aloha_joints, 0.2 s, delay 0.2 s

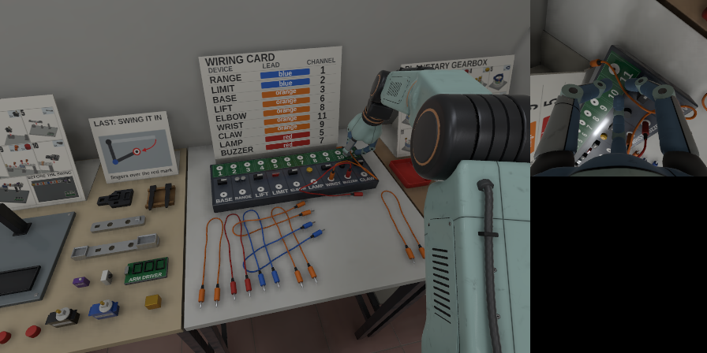R joints 20 38 65 13 52 154, 636 -202 67, 28 1 -96, -96 -1 -28, 22, tips 0 -19 147, 16 10 146, -16 10 147. Torso joints 146. Base. Camera 64 194 598, 68 -13 -72, -19 -98 0
[0.347, 0.655, 1.139, 0.219, 0.905, 2.684, 0.15, 0.000, -0.019, 0.147, 0.016, 0.010, 0.146, -0.016, 0.010, 0.147, 0.146, 0.000, 0.000, 0.000]

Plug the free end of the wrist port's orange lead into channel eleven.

[0.344, 0.674, 1.149, 0.224, 0.875, 2.679, 0.15, 0.000, -0.018, 0.147, 0.016, 0.010, 0.146, -0.016, 0.010, 0.147, 0.146, 0.000, 0.000, 0.000]
